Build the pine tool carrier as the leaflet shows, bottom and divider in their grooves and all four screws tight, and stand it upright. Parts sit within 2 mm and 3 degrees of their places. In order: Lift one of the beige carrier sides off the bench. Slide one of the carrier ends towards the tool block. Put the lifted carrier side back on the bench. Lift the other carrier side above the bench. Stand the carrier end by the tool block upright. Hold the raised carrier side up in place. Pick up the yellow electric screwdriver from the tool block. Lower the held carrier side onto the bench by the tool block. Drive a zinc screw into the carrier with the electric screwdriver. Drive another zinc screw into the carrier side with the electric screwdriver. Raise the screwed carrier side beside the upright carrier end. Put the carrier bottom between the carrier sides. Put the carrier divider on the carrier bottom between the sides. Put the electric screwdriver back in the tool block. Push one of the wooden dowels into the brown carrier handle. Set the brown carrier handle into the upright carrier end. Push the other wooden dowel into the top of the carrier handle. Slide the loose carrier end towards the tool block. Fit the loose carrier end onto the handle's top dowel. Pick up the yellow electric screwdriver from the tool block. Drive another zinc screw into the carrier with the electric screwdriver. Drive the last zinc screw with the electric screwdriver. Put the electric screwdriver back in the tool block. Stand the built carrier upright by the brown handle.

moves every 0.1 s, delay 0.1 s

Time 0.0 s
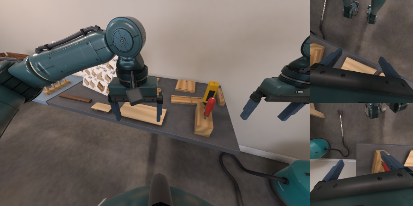C539 R588569313500600501400500503110e626506248 L490567309502600500400502500110e418534309 E502539

hold
L497500500
L494500499e492495496
L487499499e484491492
L479498500e476488488
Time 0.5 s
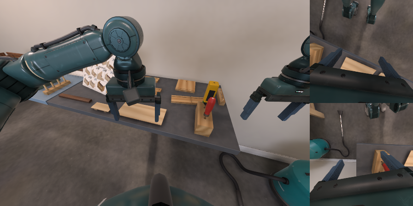C539 R588568313500600501400500503110e626505248 L487566309502600500400502500110e414531307 E502539

L469498500e466485480
L460499500e459484473
L456499500
L455499499
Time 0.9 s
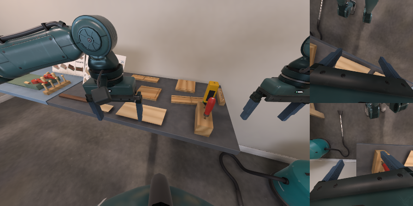C539 R588569313500600502400500503110e626506248 L471566309502600501400502500110e398528297 E502539

L455500499
L455498499
L454497499
L453497500
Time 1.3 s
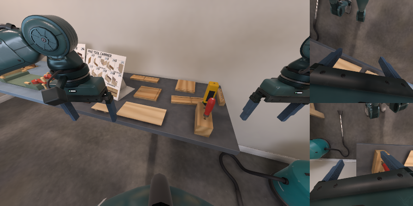C539 R588569313500600501400500503110e626506248 L451566308502600501400502501110e384532284 E502539

L453498500
L454499499
L455500498
L455500498
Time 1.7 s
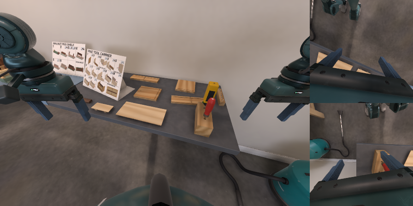C539 R588569313500600501400500503110e626506248 L432565308502600500400502501110e374536268 E502539

L459499499
L467499499
L476499499
L485500499
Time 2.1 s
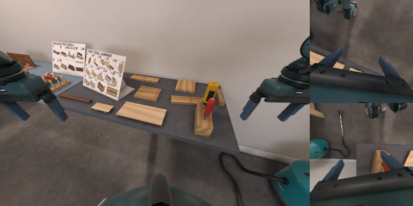C539 R588569313500600501400500503110e626506248 L417565307502600500400502501110e370539257 E502539

L492500500
L497500500
hold
hold
R500499500 L500499500
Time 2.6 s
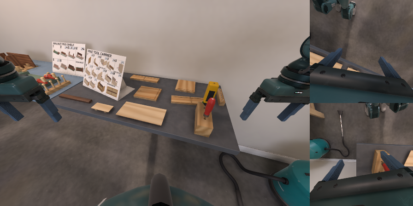C539 R588569313500600501400500503110e626506248 L415565307502600500400502500110e370539256 E502539

R500495500e500496500 L500495500e500493500
R500487500e500488500 L500487500e500485499
R500479500e500480500 L500479500e500479500
R500474500e499476499 L500474500e500476501
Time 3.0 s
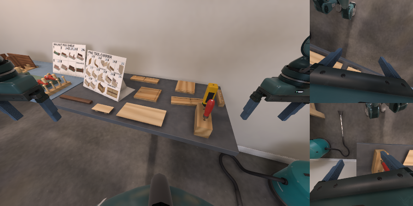C539 R588568313500600501400500503110e626506248 L415564307502600500400502500110e370538256 E502539

R500473500e499477499 L500473500e501477502
R500477500e500479500 L500476500e500479502
R500479500e500479500 L500479500e500479500
R500481500e500479500 L500481500e500479499
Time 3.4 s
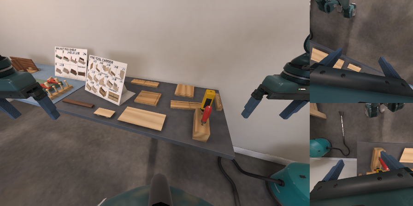C539 R588567313500600501400500503110e625505248 L415563307502600500400502500110e370538256 E502539

R500486500e501481501 L500486500e499481498
hold
hold
hold
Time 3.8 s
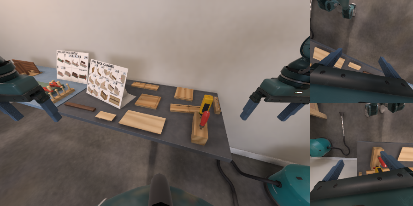C539 R588569313500600501400500503110e626506248 L415565307501600500400501500110e370538256 E502539

hold
hold
B501500499
B508502494
B520504485
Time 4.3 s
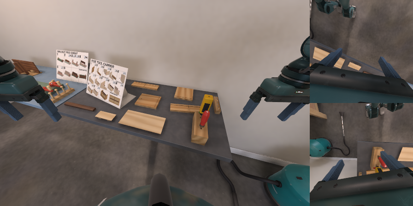C539 R588569313500600501400500503110e626506248 L415565307502600500400502500110e370538257 E502539

B534507475
B546509466
B554511460
B560511456
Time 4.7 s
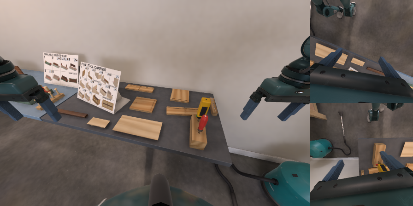C539 R588569313500600502400500503110e626506249 L415565307502600501400502500110e370538261 E502539

B561511454
B559511455
B554511459
B546509465
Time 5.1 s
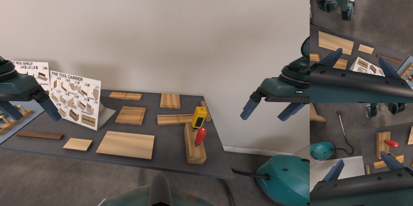C539 R588569313500600501400500503110e625506249 L415565307502600500400502500110e370538260 E502539

B535507473
B523504483
B509502493
hold
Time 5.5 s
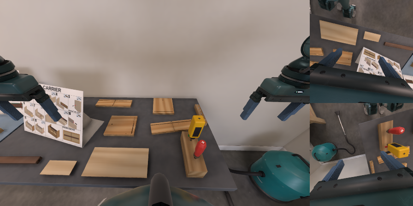C539 R588569312500600501400500503110e626506247 L415565307502600500400502500110e370538255 E502539

hold
hold
hold
hold
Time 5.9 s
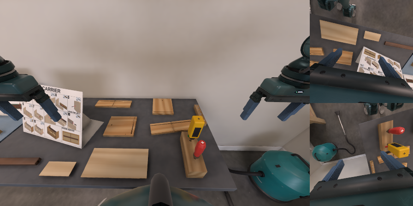C539 R588569313500600501400500503110e626506248 L415565307502600500400502500110e370538256 E502539

hold
hold
hold
R502500500500501500500
R503499499501503501500
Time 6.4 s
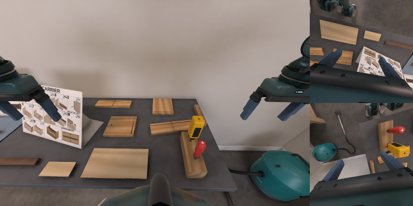C539 R588569313500600501400500504110e626506248 L415565307502600500400502500110e370538256 E502539

R505498499501504502500
R506498499501505502500e503503492
R507498499502506502500
R508499498502507503500e505505488
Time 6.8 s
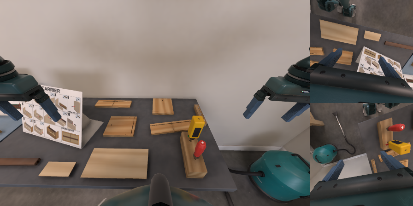C539 R590568312497600504401497511110e627508245 L415564307502600500400502500110e370538256 E502539

R509499498502508504500
R509499498503509504500e506508486
R510499497503510505500
R509499497503510506500e507513485
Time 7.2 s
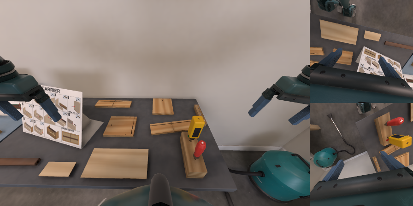C539 R594568311491599508403490524110e630512239 L415565307502600500400502500110e370538256 E502539

R508501498502510507500
R506502499502511507500e506516488
R504503499502511508500e506518488
R502503500502510509500
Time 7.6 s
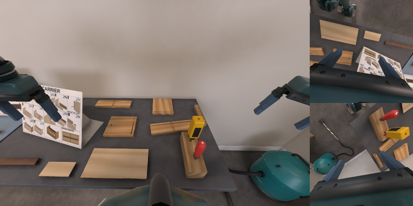C539 R597568311482597514410478538110e633519233 L415564307502600500400502500110e370538256 E502539

R500503502502510510500
R497504503502509511500
R492505505502508511500e505526497
R488505506501507511500e505527502
